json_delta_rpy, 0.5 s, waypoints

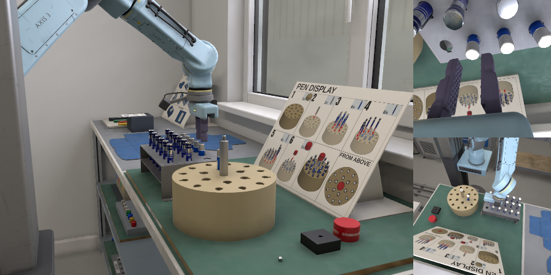R 327 -509 149, 0 -1 -100, 100 0 0, 24. Camera -627 -163 350, 92 -35 -20, -36 -93 0

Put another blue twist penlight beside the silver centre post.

{"arm": {"position": {"x": -4.0, "y": 0.5, "z": -31.9}, "rotation": {"roll": 0.2, "pitch": 0.5, "yaw": 0.6}}}
